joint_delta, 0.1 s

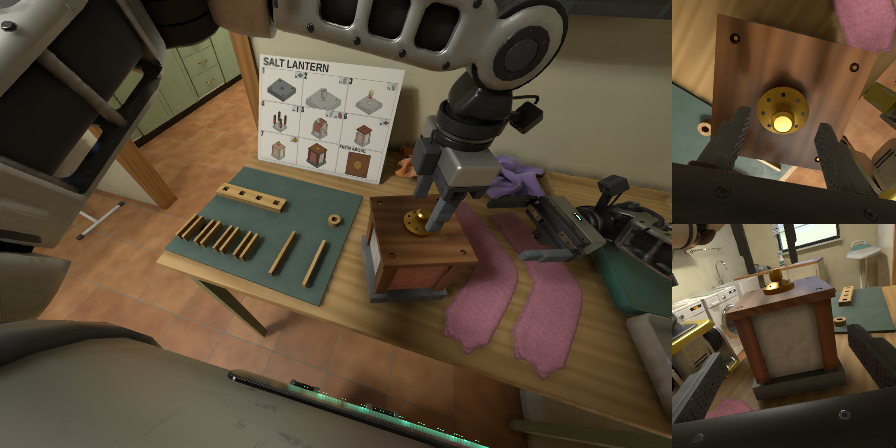R joints 57 49 -75 54 -16 102 -112, 437 -236 142, -28 96 -1, 96 28 0, 110. L joints 111 2 -102 90 111 -79 10, 382 -64 211, 0 0 -100, -96 -29 0, 59. Torso joints 468. Base. Head 14 52. Camera 113 18 474, 60 15 -79, 24 -97 0

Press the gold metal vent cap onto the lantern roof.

L528503512493528481491500 B500500500
